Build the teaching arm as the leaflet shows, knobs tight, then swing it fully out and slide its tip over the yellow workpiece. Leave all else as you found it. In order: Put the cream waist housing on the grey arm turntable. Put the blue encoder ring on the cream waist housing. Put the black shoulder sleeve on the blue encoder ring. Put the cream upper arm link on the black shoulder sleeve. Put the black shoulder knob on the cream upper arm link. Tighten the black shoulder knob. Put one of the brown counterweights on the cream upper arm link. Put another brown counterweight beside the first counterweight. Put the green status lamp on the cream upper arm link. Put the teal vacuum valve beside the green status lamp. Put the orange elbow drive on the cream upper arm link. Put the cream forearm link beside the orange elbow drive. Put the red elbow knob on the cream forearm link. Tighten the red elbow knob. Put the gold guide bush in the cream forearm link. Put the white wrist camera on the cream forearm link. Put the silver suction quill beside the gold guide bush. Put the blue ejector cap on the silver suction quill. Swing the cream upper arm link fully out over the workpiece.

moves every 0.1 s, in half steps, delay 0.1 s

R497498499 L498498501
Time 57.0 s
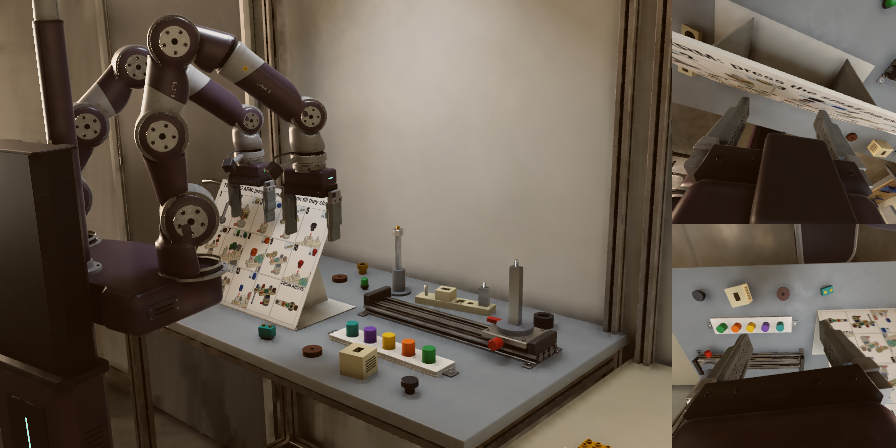C515 R479600607500600500419500558094e423506593 L441610689500600500582500442094e386519665

E508502
R498498501 E529507
E560514
E592522
E620528
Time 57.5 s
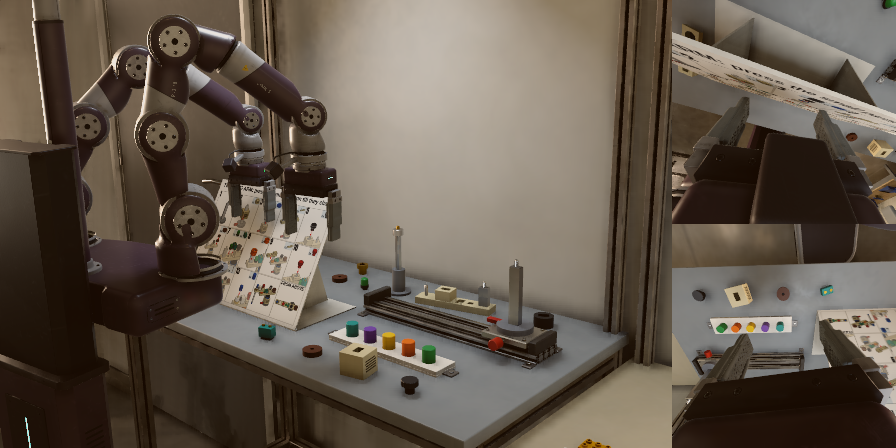C515 R479600607500600500419500558094e423506593 L441610689500600500582500442094e386519665

E639533
E648535
E646535
E634532
E612527
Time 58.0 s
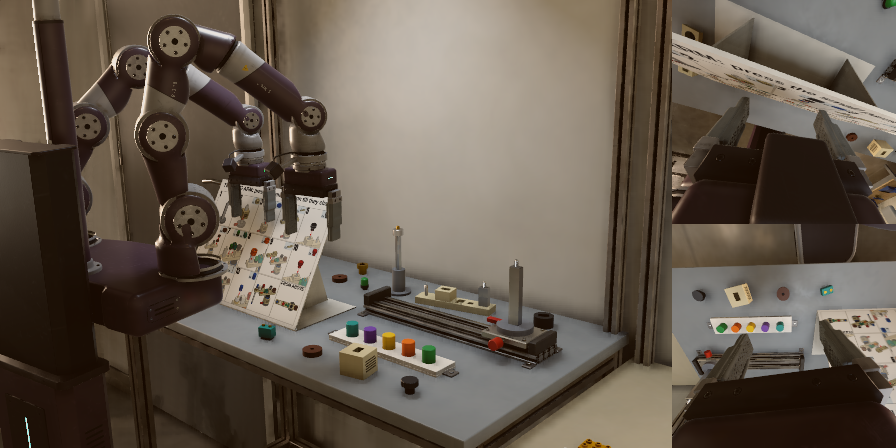C515 R479600607500600500419500558094e423506593 L441610689500600500582500442094e386519665

E581519
E546511
hold
hold
hold
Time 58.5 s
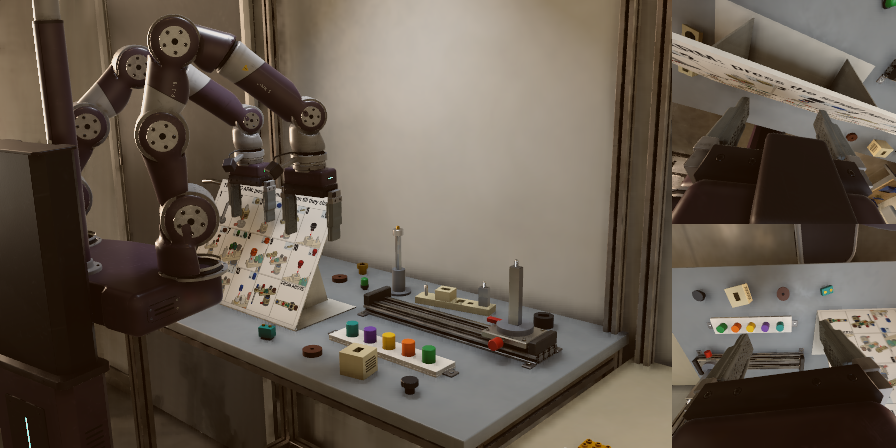C515 R479600607500600500419500558094e423506593 L441610689500600500582500442094e386519665

hold
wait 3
R497492500e500494500 L497492500e500492500
R497480500e500482500 L497480500e500482500
R497470500e500470500 L497470500e500470500
R497460500e500462500 L497460500e500462500
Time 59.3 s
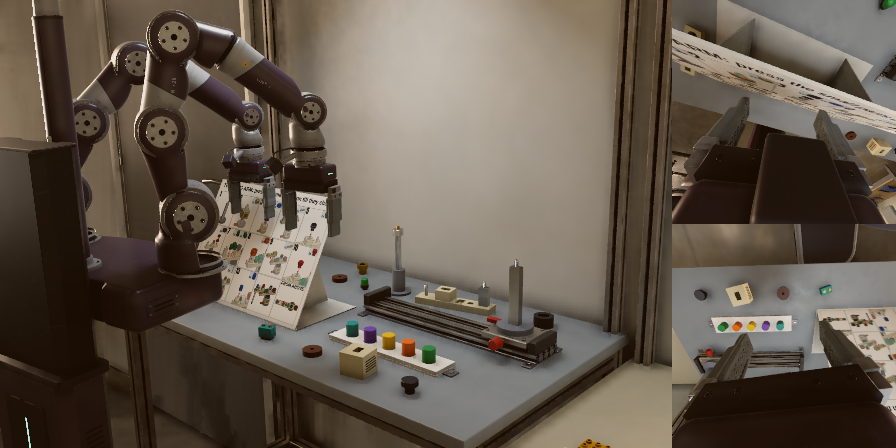C515 R479598607500600500419500558094e422504593 L441607689500600500582500442094e386517665

R497450500e496458498 L497450500e497458500
R497448500e494458499 L497448500e496456498
R497454500e497460500 L497456500e499458498
R497460500e500460500 L497460500e500460500
R497460500e500460500 L499460498e500460500
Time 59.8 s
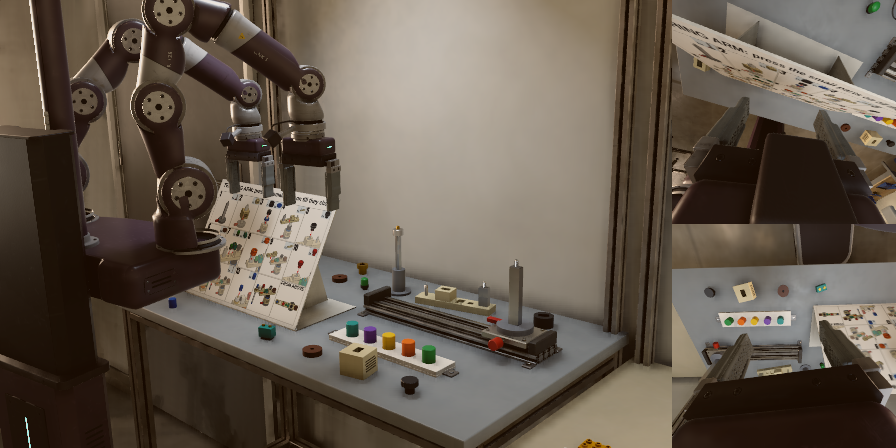C515 R479585607500600500419500558094e422493593 L441595689500600500582500442094e385505665

R497458500e500460500 L499458498e500460500
R497456500e500460500 L497458500e500460500
R497460500e503460500 L497460500e500460500
R497460500e503460500 L497460500e500460500
R497458500e500460500 L497458500e500460500
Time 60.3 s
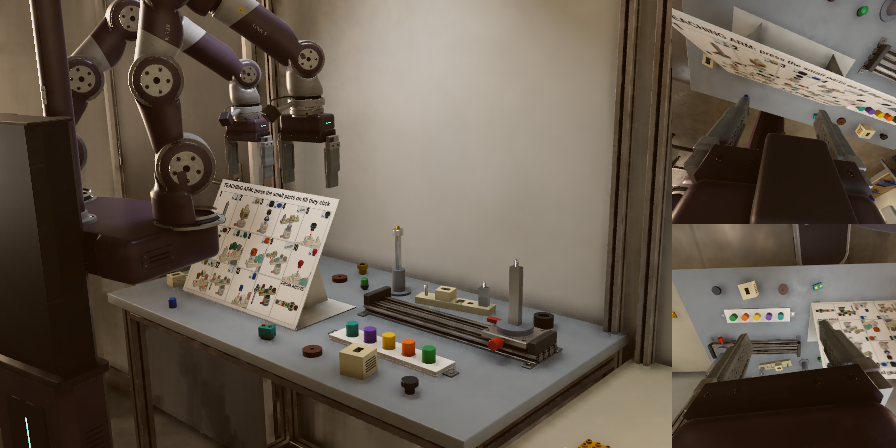C515 R479574607500600500419500558094e422482593 L441584689500600500582500442094e385494665

R498458501e500460500 L497458500e500460500
R498458501e500460500 L497458500e500460500
R497460500e500460500 L497460500e500460500
R497460500e500460500 L497462500e500460500
R497460500e500460500 L497462500e500462500
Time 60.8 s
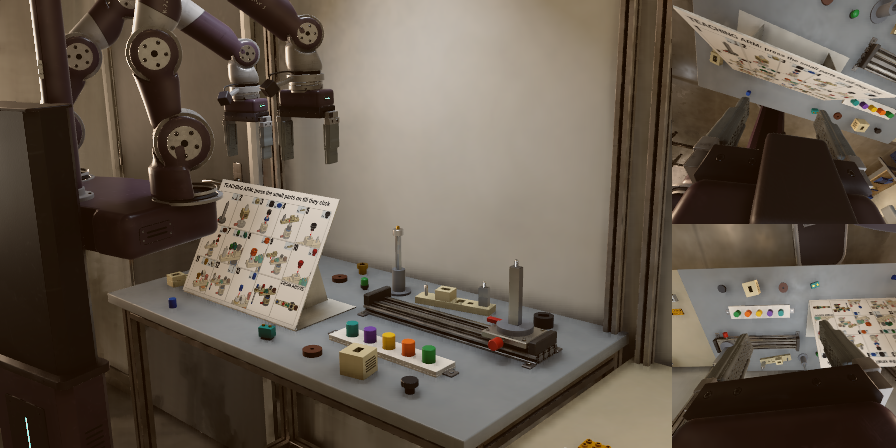C515 R479563607500600500419500558094e422471593 L441572689500600500582500442094e385483665

R497466500e503460500 L498464501e501462502
R497476500e507464503 L498474501e504468502
R497486500e506480501 L497488500e503482500
hold
hold
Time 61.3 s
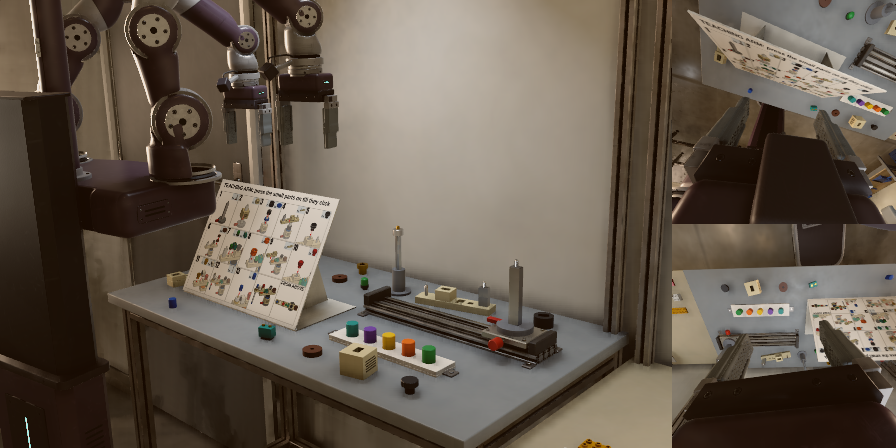C515 R479556607500600500419500558094e423462593 L441566689500600500582500442094e386474665

hold
R497498500
hold
R505520489500508500500
R514550478500522500494
R521574470500538500500e570504511
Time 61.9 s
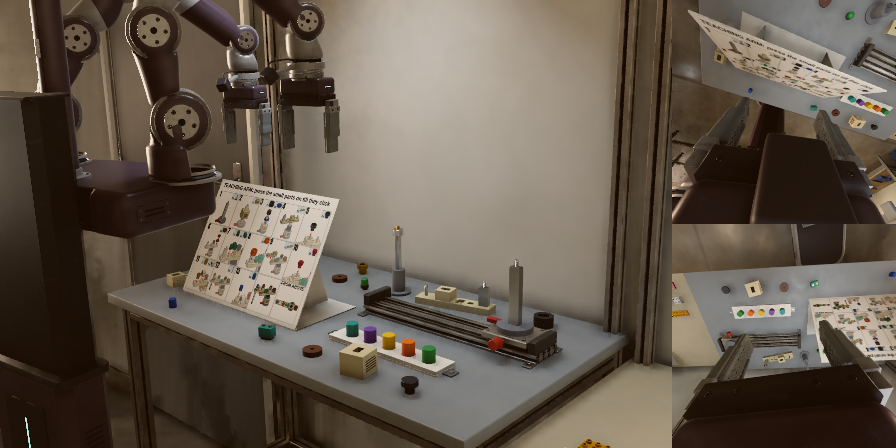C515 R480560606500600500421500562092e424462594 L441566689500600500582500442094e386475665

R526586467499550498494e586512510
R526592461499562498500e596522503
R526594457499570498495e598534496
R528594453500572497500e601546487
R529598452500574497500e602556478
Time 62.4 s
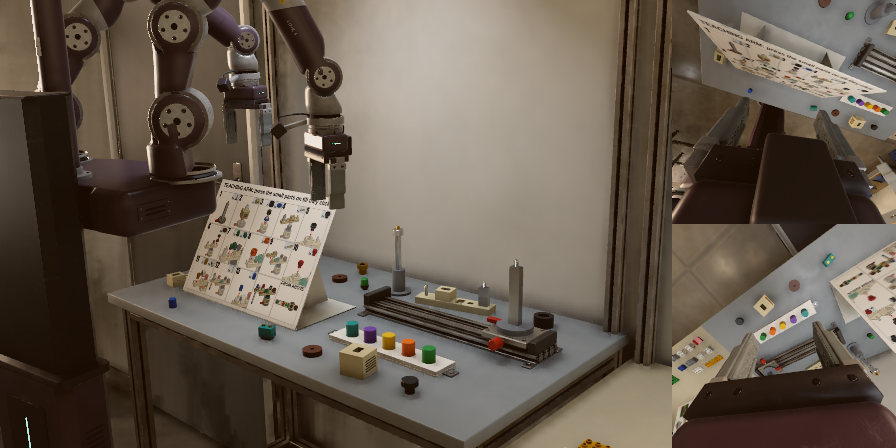C515 R488585595499600500466499594077e449467595 L441566689500600500582500442094e386474665

R528598453498576497500e599564473
R529596457498574497500e591570472
R527592466499566498500
R523588474499558498503
R516578478498548497500
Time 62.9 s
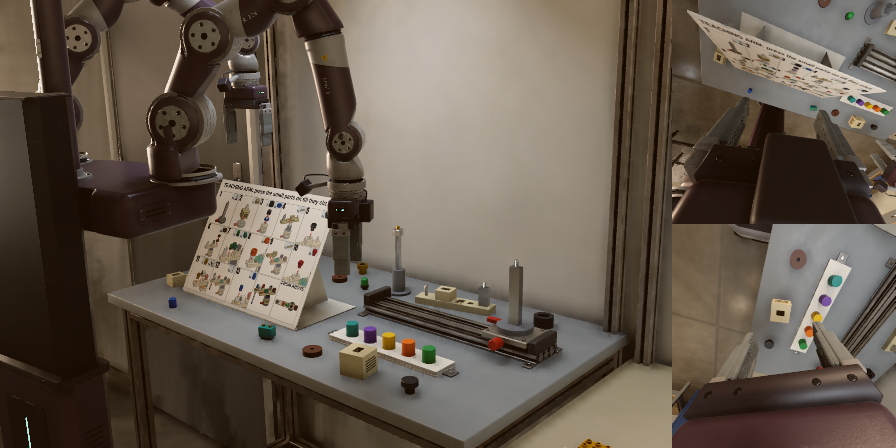C515 R497612584499600501532500595078e476486587 L441566689500600500582500442094e386475665

R512568479498536497496
R507556485499522498500
R501544494500510497500
R499526498500504497500
hold
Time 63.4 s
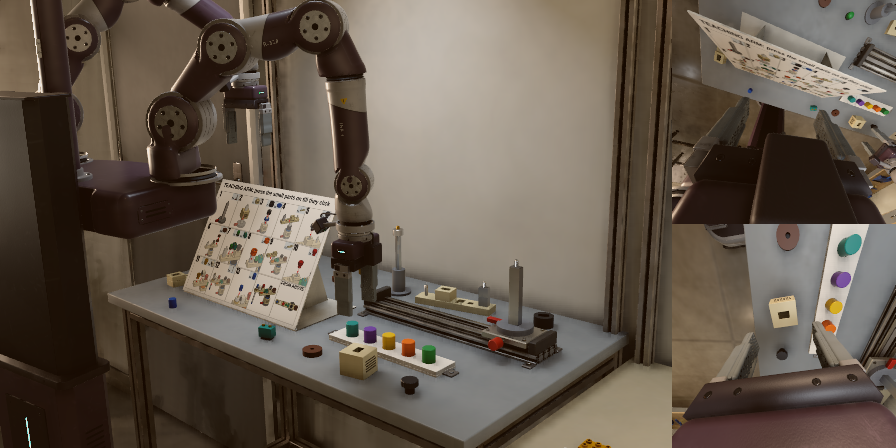C515 R500629581500600500553500585076e487502583 L441566689500600500582500442094e386475665

R496498501
hold
R497498500
R497516500
R497542500
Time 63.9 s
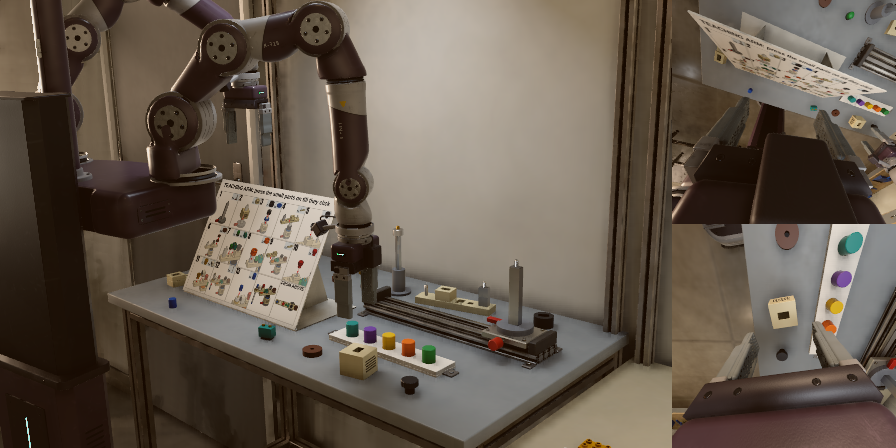C515 R500630581500600500554500584076e487503583 L441566689500600500582500442094e386475665

R498552501
R496548501
R496540501e500542500 Le500498500
R494532499e493534500 Le503498498
R494516499
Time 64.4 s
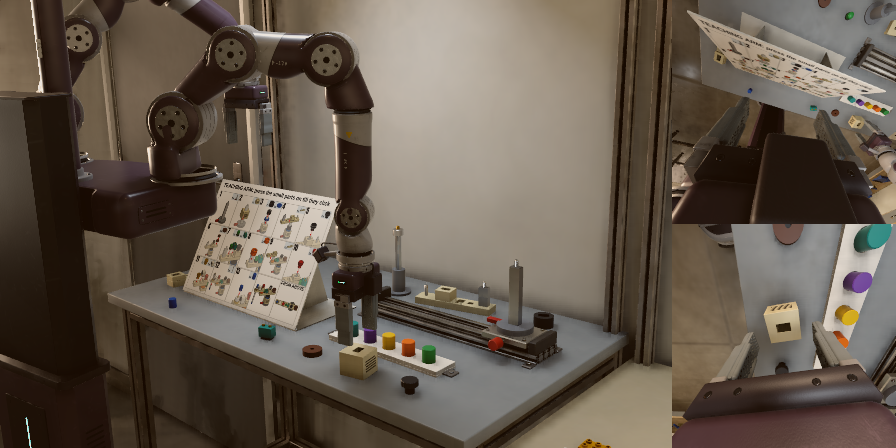C515 R500643581500600500554500584076e491515583 L441566689500600500582500442094e386474665

R497504500
hold
hold
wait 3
R494496499
hold
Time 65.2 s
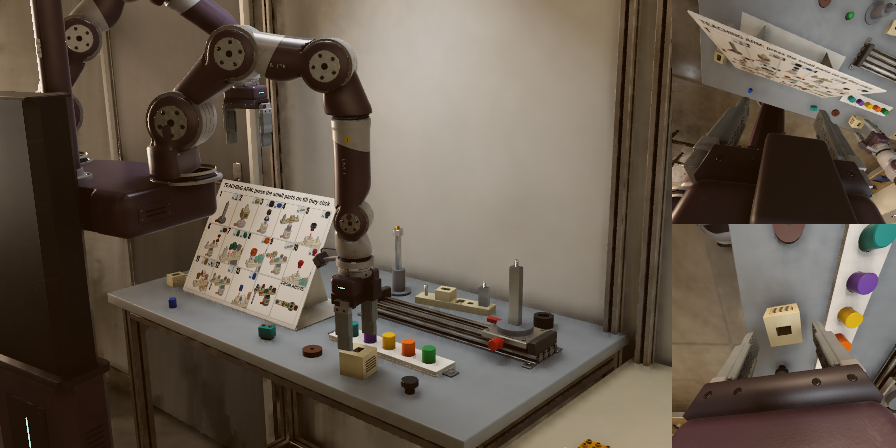C515 R499645581500600500554500584076e490518583 L441566689500600500582500442094e386474665

R497496500
hold
hold
R499510498500502500496e515512497 Le499500498
R500522500500504500500e520522498
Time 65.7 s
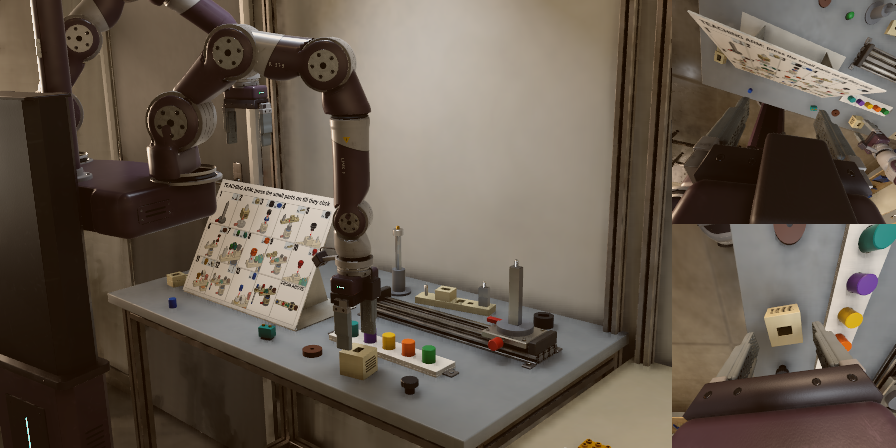C515 R499644581500600500554500584076e490518583 L441566689500600500582500442094e386474665

R500524500e515524497
R499520498500500500506e509520496
R497512500e506514498
Re503506498
R497498500
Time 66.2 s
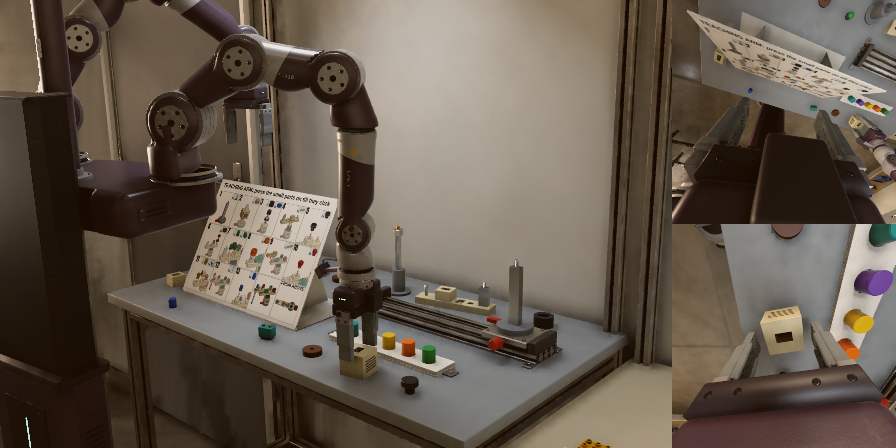C515 R500650581499600500555500584072e493523582 L441566689500600500582500442094e386474665

hold
hold
R497498500499500498460
R497498500499500498460
R497498500500500500460
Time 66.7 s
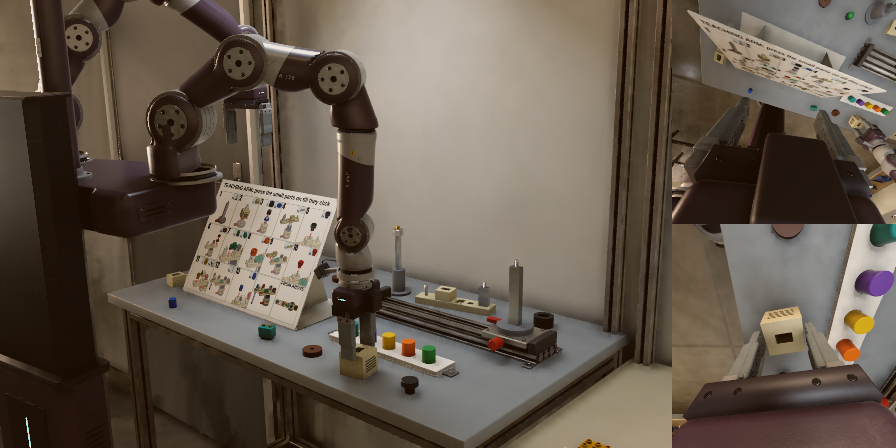C515 R499650581500600499555500584051e494523582 L441566689500600500582500442094e386474665

R497498500502500499490
R497498500502500499490
R499496498500502500490
R499490498
R497468500
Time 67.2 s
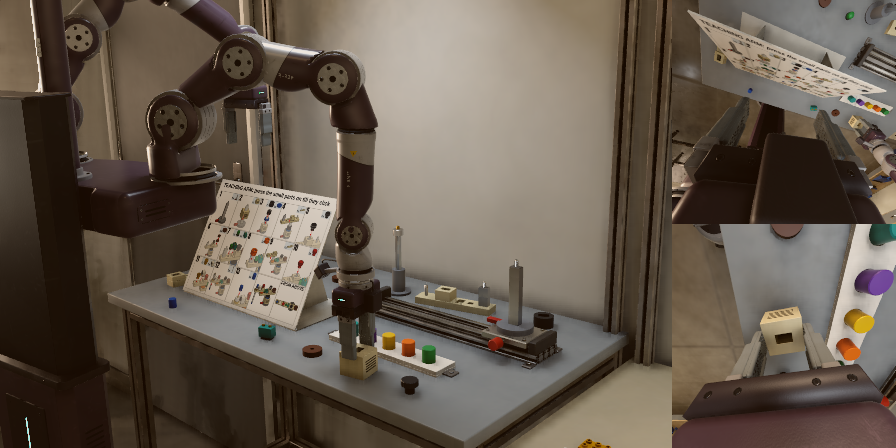C515 R500650581500600500556500583052e493523582 L441566689500600500582500442094e386474665

R494444499
R492432499
R493434497e465444503 Le500500497
R497446500e466458507
R498460501e478470504
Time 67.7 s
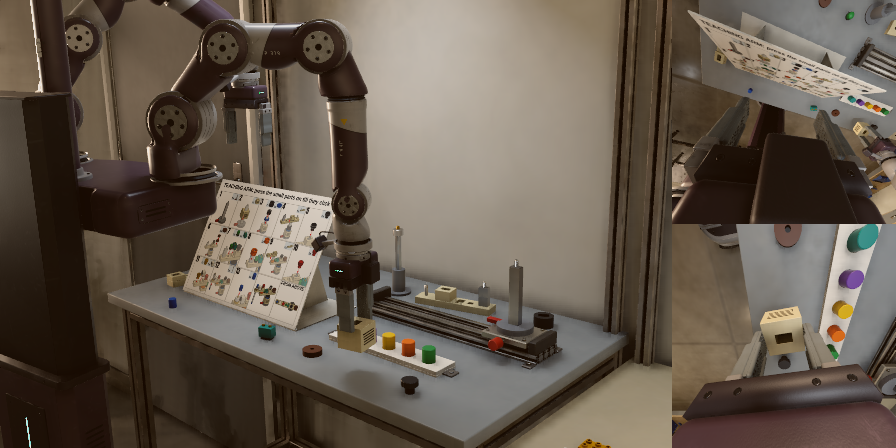C515 R499635580501600500556500583052e488510582 L441566689500600500582500442094e386474665

R500478500e491482504
R500492500e498496501
Re500500500
hold
B501500499
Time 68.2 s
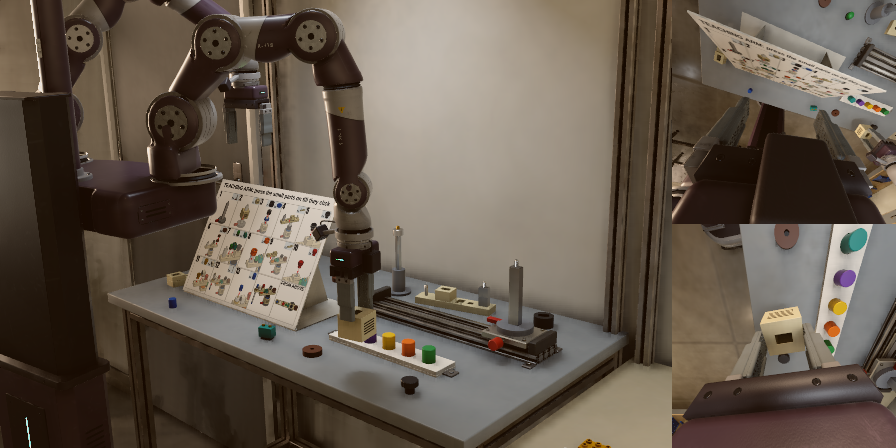C515 R499631581500600500556500583052e485506583 L441566689500600500582500442094e386474665

B508497495
B521492487
B535486477
B545482471
B550480468
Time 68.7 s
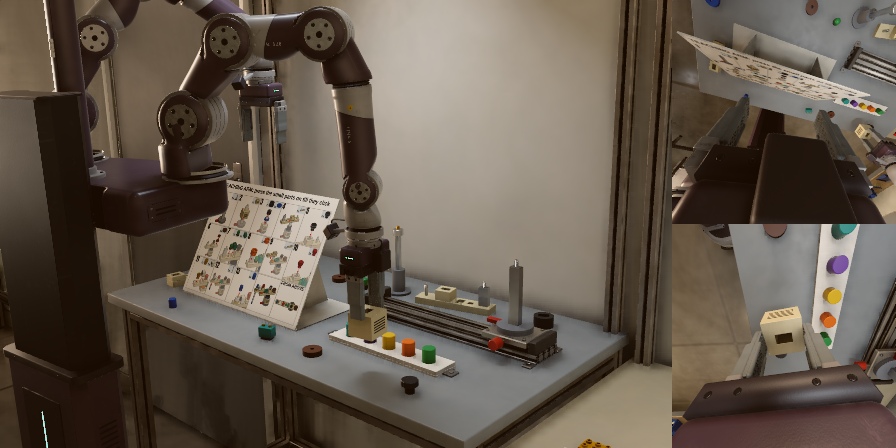C515 R507631580501600500560500580052e492506584 L454565691500600500578500438094e396474670

B549480468
B544482471
B534486478
B520492486
hold
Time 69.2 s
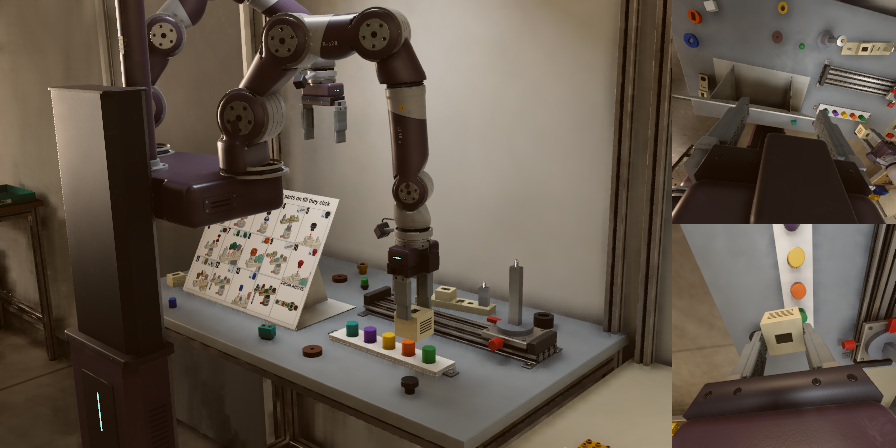C515 R527632580500600500568501574052e511505585 L486566696499600500572500430094e425474681

hold
hold
hold
hold
hold
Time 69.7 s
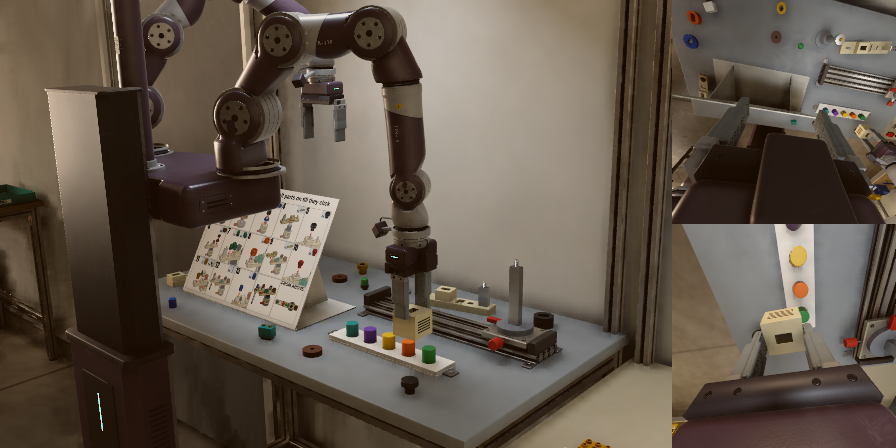C515 R525631580500600500568500573052e512506585 L485566696500600500571500430094e427474681

hold
hold
hold
hold
R511468506500486500500
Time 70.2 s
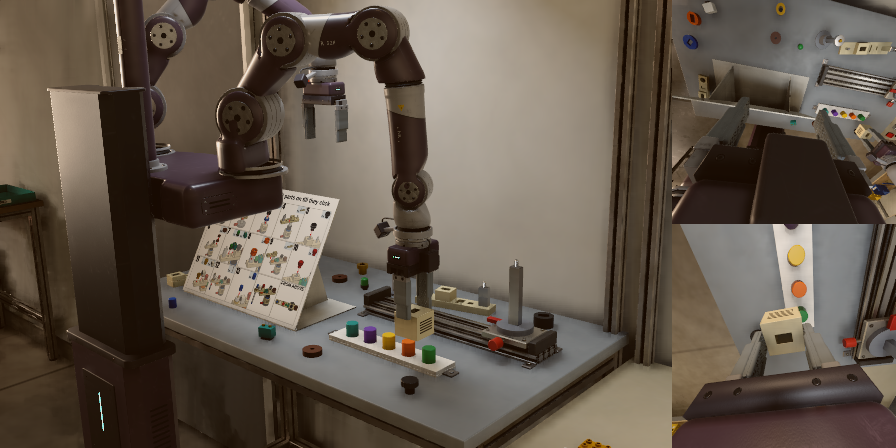C515 R526631580500600500568500573052e512506585 L485566696500600500571500430094e427474681

R528438511500468500500
R548428520500452500500
R566430524500438500500
R578432530500426500500
R583436533500420500500
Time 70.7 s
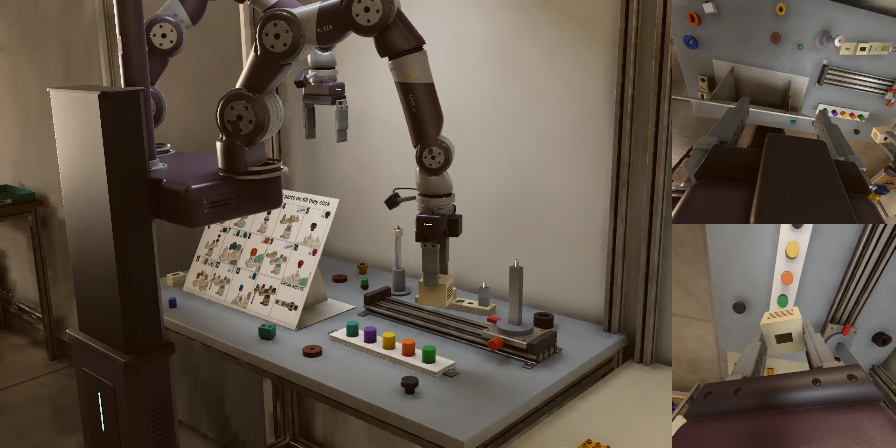C515 R539616585500600499532501595052e509496591 L486566696500600500571500430094e427474681

R583438533500418500500
R582440531501418499500
R580442533501422499500
R580448533501428499500
R576458531501440499500
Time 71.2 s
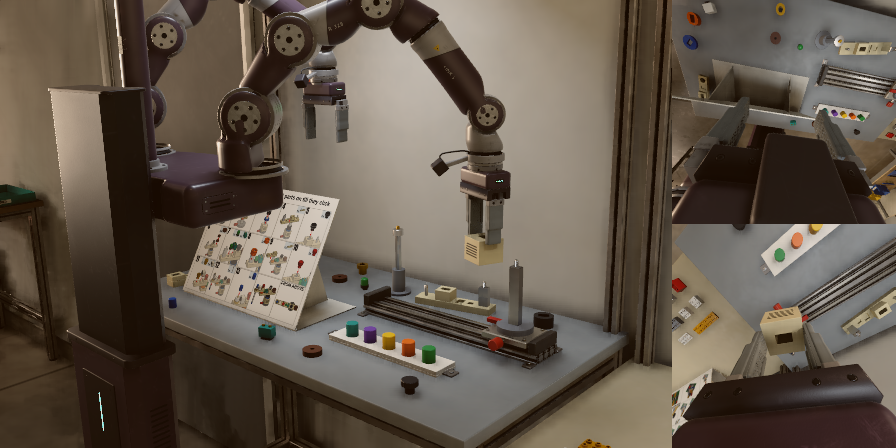C515 R562599594500600500457500590052e512493598 L486566696500600500571500430094e427474681

R568474529500454497500
R549500521500468497500
R531522514500482500500
R514526509500492500500
R503520503500498497500
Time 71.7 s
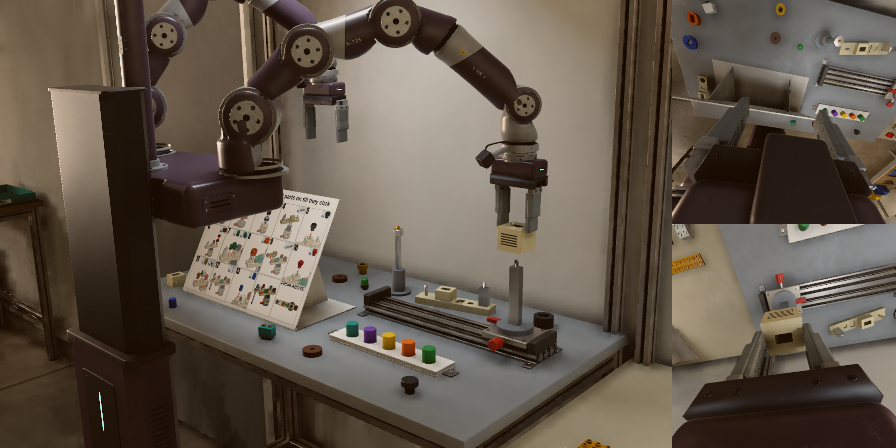C515 R577599600499600500429499571052e520501602 L486566696500600500571500430094e427474681

R496510501
hold
hold
R497496500
hold
R496504501
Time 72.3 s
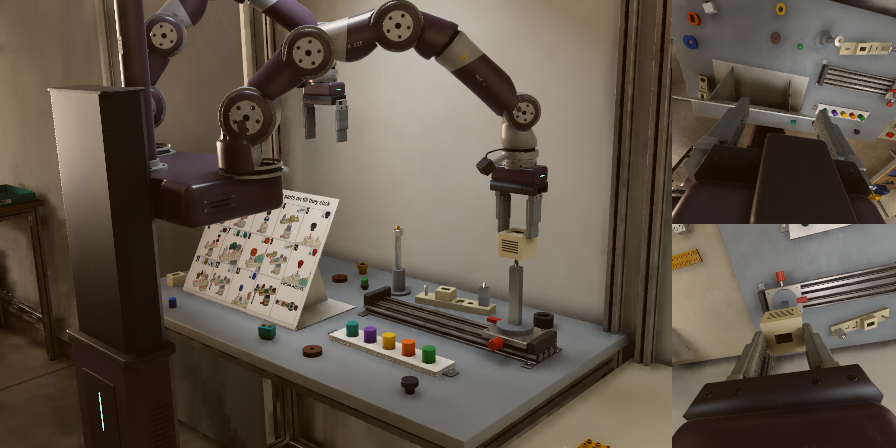C515 R577601600500600500429500570052e521503602 L486566696500600500571500430094e427474681

R493510504
R493514504
R496514501
R497514500
R497514500
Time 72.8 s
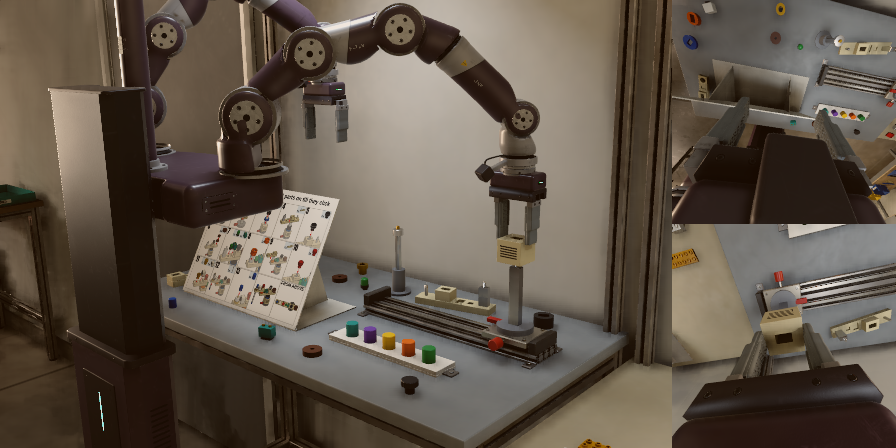C515 R577605601500600500429500570052e522505603 L486566696500600500571500430094e427474681

R497514500
R497512500
R496506499
hold
hold
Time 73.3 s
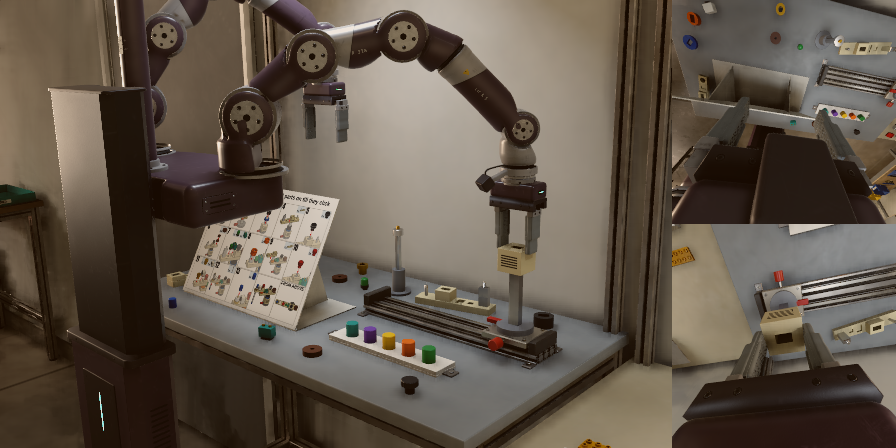C515 R577609601500600500429500570052e523507602 L486566696500600500571500430094e427474681

R494526500 L476520521500494500500
R494554500 L456542544500488500497
R494568500 L443550556500482500500
R494572497 L436554561500478500496
R494566497 L433560563501474499500
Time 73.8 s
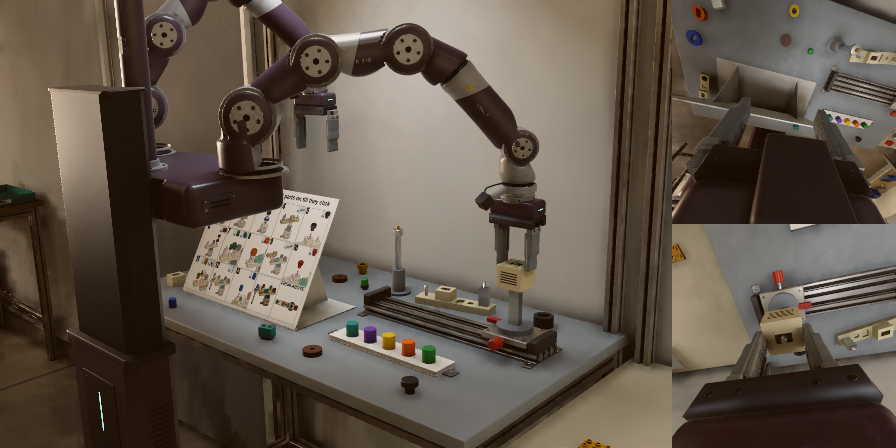C515 R577619601500600500429500570052e525514602 L478574704499600500577500436091e426475685

R494556497 L433564563501470499496
R494542497 L430562563501468501500
R496528499500500500514 L428560566501466501495
R496514499 L430564566503464500500
R497496500 L432566565503462500496
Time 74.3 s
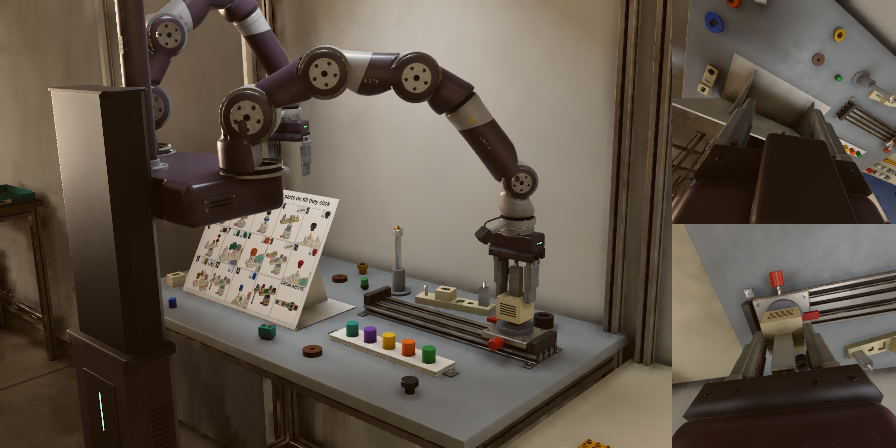C515 R577634601500600500429500570065e529526602 L460591722500600499592500461078e424479698

R499466501 L433564566503462500500
R499436501 L435560568503464500500
R499418501 L435558568503464500500
R494412503 L433558566503462500500
R484412513499494501500 L436558566501464501500
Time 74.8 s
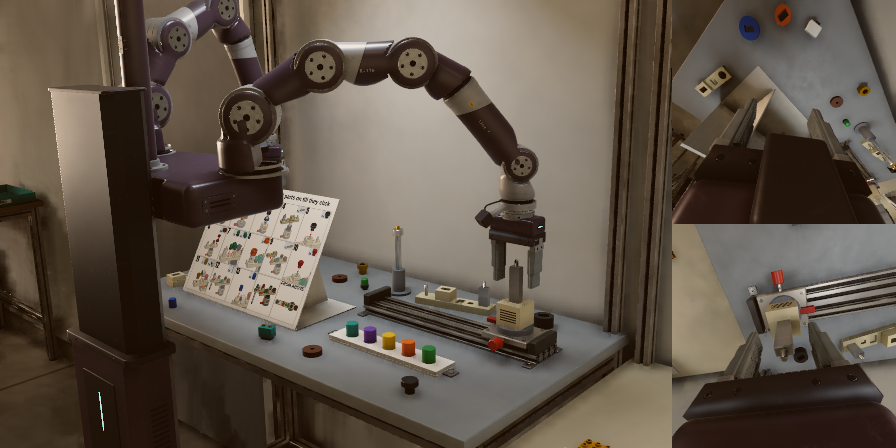C515 R577623601501600500429500570066e526517602 L443609740500600499600500495074e421490715

R472420528499490501500 L439560566501466501503
R455438548501484501500 L439568563503468500500
R440454565501480501500 L442574558503470500497
R435464573500476503500 L452580545503474500500
R433470575500474503500 L462582532503478500500
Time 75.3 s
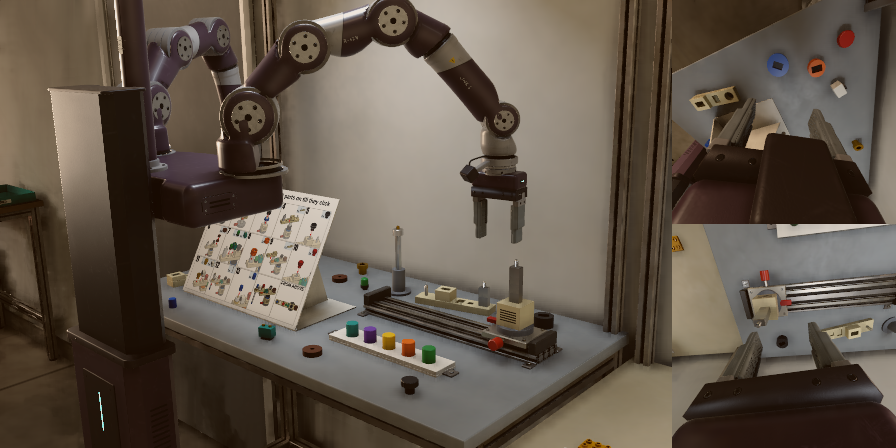C515 R568604611501600500421501562066e517499608 L426628757500600499596500527073e414507732

R435474579501472501500 L473576521503482500500
R436476583501472501500 L484566513503488500500
R437478579501474501500 L494552506503494500500
R435480573500478503500 L499536499503496500500
R442480563500482503500 L500518497
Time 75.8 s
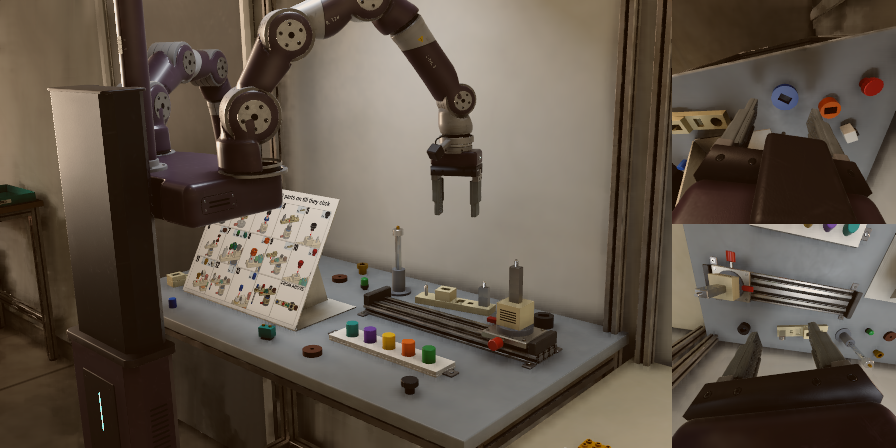C515 R551597633501600500408501540066e506488620 L420648763500600499591500541072e411525740

R449482554501484501500
R457486542501488501500 L499498499500500500500
R466490534501492501500
R479494518
hold
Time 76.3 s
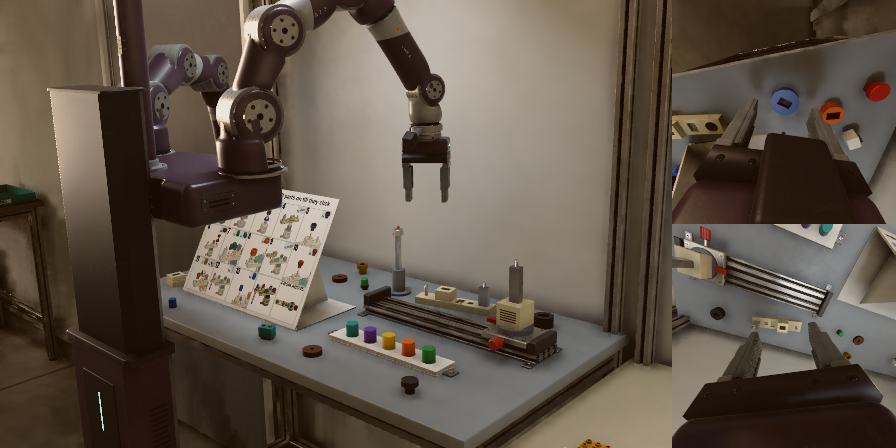C515 R539593647501600499404501528066e497483627 L420650763500600500591500542072e411527740

hold
L500498497
hold
hold
hold
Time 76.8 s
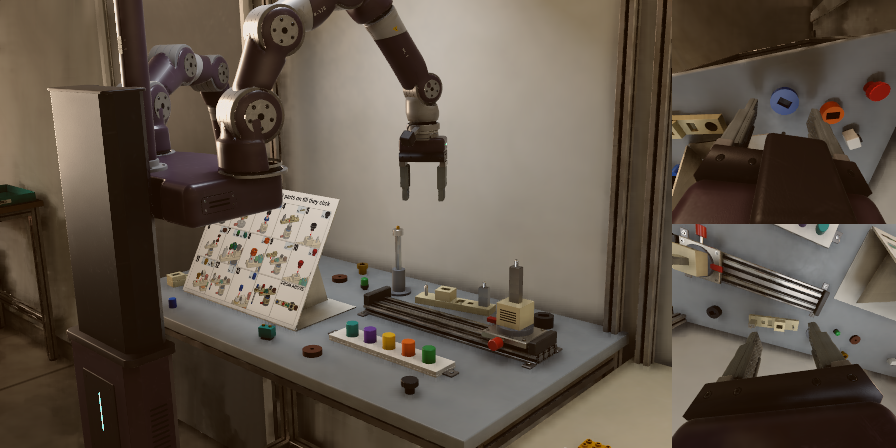C515 R538593648500600500404500527066e497483627 L420650763500600500591500542072e411527740

R500500497 L497498497
hold
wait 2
L503518497500500500496
R499498499 L504538496500498500500
L501542499
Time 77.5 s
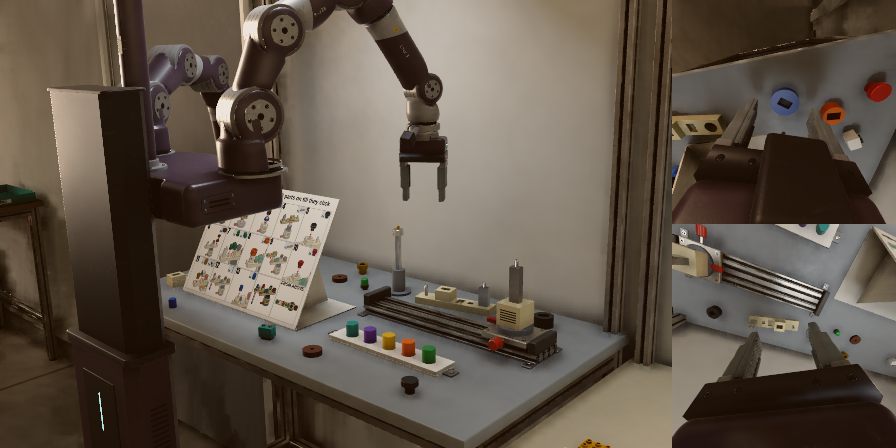C515 R538593648500600500404500527066e497483627 L420652762500600500591500542069e412529741

L499534499
L499518499
L499506499
L500500497
hold
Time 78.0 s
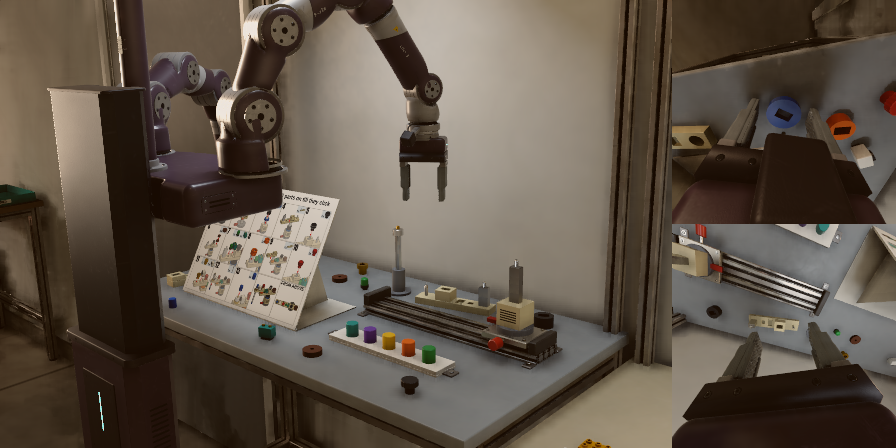C515 R538593648500600500404500527066e497483627 L420660762500600500591500542068e412536741

hold
L500498500500500500460
L499498499500500500460
L499498499500500500460
L499498499500500500490
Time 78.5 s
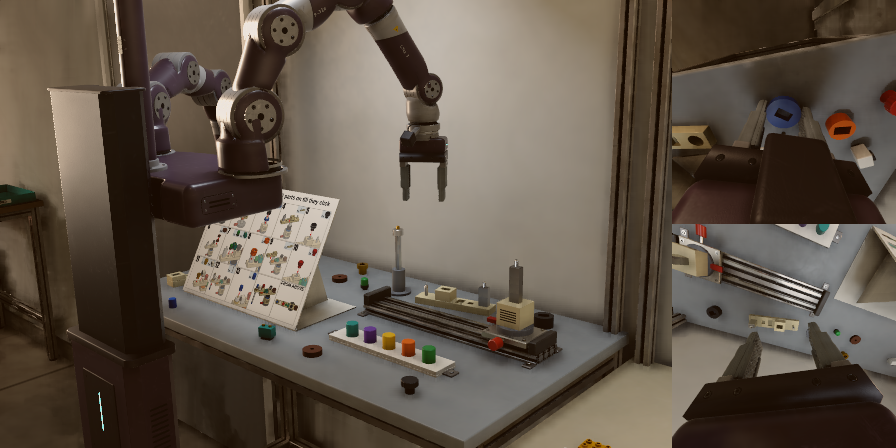C515 R538593648500600500404500527066e497483627 L421660762500600500591500542047e412536741

L499498499501500499490
L499496499501500499490
L499492499
L499470499
L500446500
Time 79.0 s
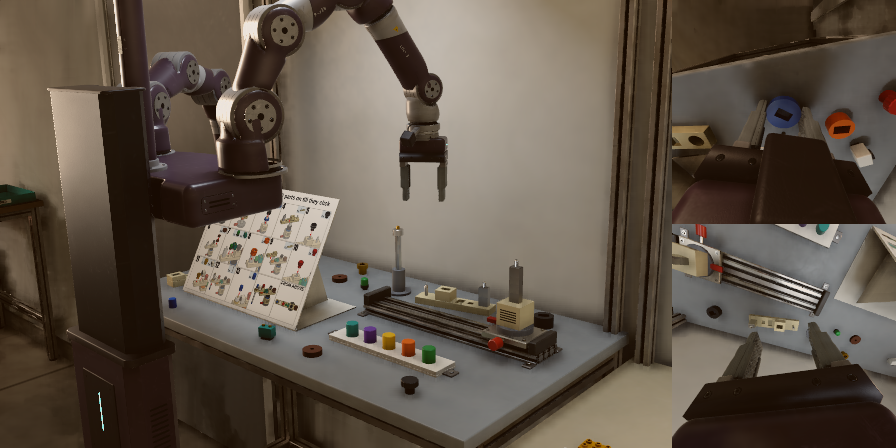C515 R538593648500600500404500527066e497483627 L421659762500600500591500542047e412535741

L499436499
L499438496
L500446497
L501458499
L499476499
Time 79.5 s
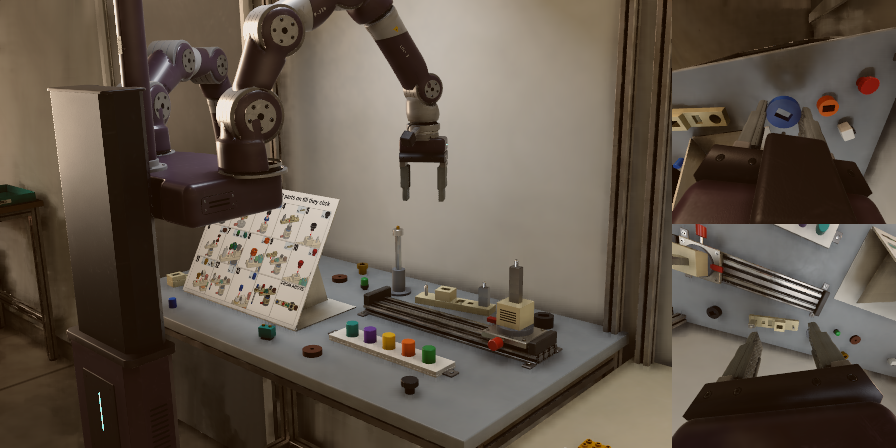C515 R538593648500600500404500527066e497483627 L421644762501600501591499542047e411521739

hold
hold
hold
B500497500
B501490500
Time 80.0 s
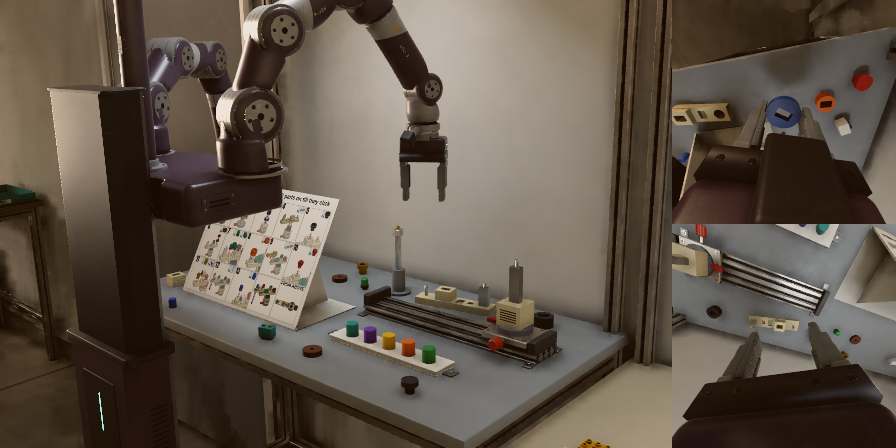C515 R538593648500600500404500527066e497483627 L421641762500600500591500542047e411519738

B502479500
B503468500
L507494493 B504459499
B505451499
B505444499
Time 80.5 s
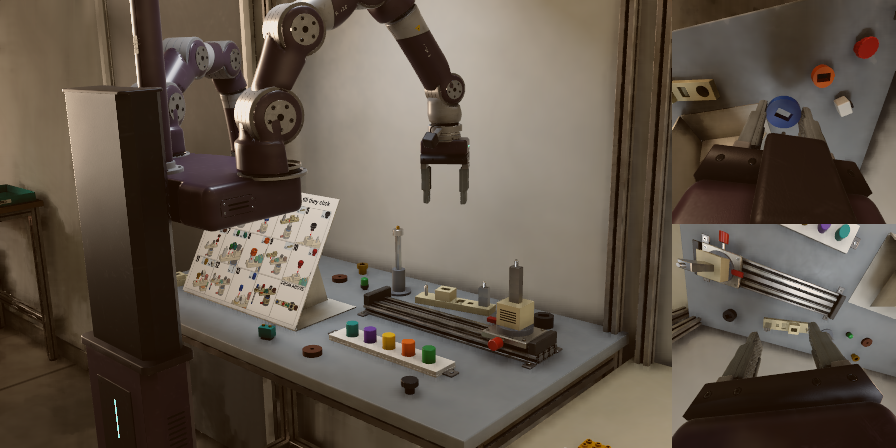C515 R551593637500600500404500528066e508484618 L434641752500600500591500542047e422518729

B505439499
B506437499
B506436500
B506436500
B506438499
